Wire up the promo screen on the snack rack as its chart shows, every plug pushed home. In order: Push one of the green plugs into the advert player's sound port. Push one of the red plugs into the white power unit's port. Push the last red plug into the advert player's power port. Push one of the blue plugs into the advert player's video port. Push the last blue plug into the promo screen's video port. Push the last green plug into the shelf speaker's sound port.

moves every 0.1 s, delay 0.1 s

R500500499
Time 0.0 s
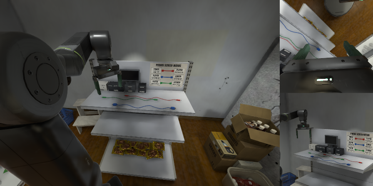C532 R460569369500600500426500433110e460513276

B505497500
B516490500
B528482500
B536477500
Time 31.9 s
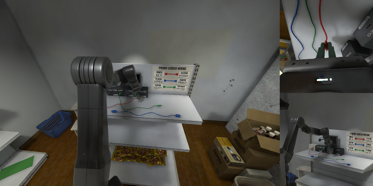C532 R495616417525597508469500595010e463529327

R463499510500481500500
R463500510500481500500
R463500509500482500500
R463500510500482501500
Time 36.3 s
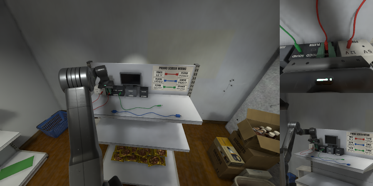C532 R432621444503597525400500510010e440542340

hold
hold
R500499497500500500515
R500499497500500500513
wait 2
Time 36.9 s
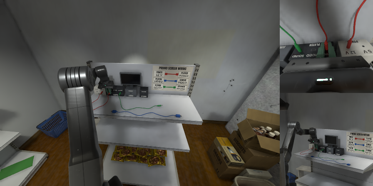C532 R432622444503596526400500509010e440541339

hold
hold
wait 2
R500495499
R499491498
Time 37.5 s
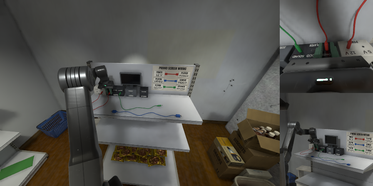C532 R432622444503597526400500510023e440541340

R500487497500499500500
R501485495500497500500
R504488490500492501500
R505493484501487501514
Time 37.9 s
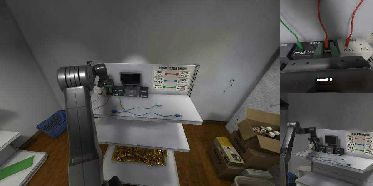C532 R432617443502597526400500507023e441540338

R507497481501484500500
R508499479500483499500
R509499478500482500500
R508498478500481500500
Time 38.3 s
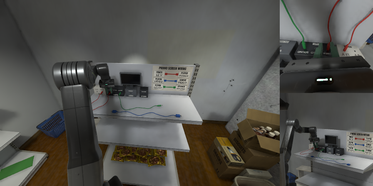C532 R435616436496596526401500485023e444534332

R509498479500481500500
R509499479500482500500
R508499479499482500500
R508498478499481500500
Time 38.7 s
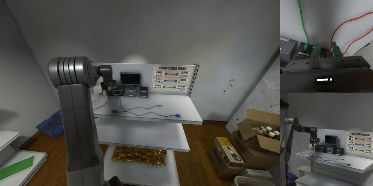C532 R439615427489596524409500458037e448529325

R509498478500481500500
R509499477500482500500
R508500477500482500500
R508500478500482500500
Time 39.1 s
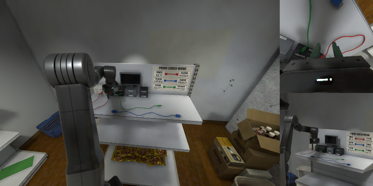C532 R443615418482596520425500434037e452525320

R507499478500481499500
R507499478500481499500
R508499478500482500500
R509500477500482500500
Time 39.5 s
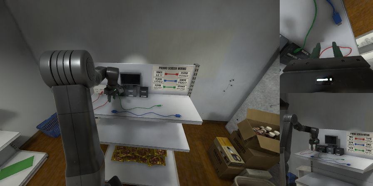C532 R446615409478597514447500415037e455523315

R509500477500481500500
R509500479500482500500
R508502479499483500500
R507504480499484500500
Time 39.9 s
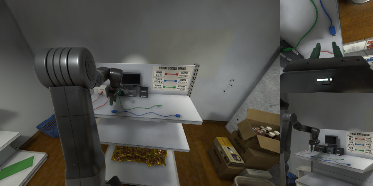C532 R450616400475596508472501404037e457521311

R505503485500488500500
R503501489500492500500
hold
hold
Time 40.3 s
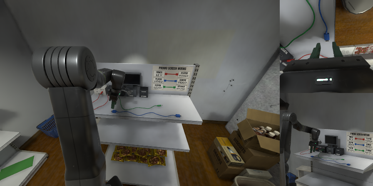C532 R453617394474596502491500400037e458520309

R499500499
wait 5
R499500499
hold
hold
hold
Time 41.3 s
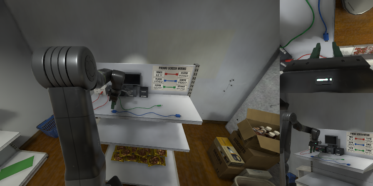C532 R452617394474596502491500400037e458520309

R500502499
R501507499
R501514498
R500519498501501499500
R500520499
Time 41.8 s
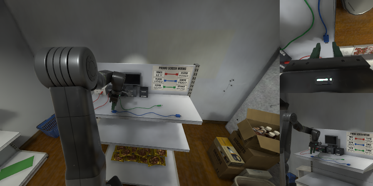C532 R453621394474596502491500400037e458521311

R500519499500500500500
R500514499
R500509498
hold
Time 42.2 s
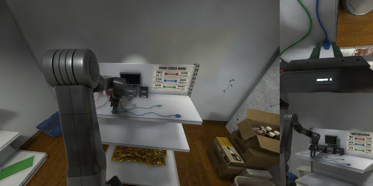C532 R453629394474597502490500400037e458522314

hold
R500500499500500500463
hold
hold
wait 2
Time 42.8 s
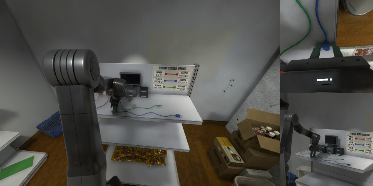C532 R453630394474597502490500400034e458522315

hold
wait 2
R500495499
R500488500
R499479502500503500500
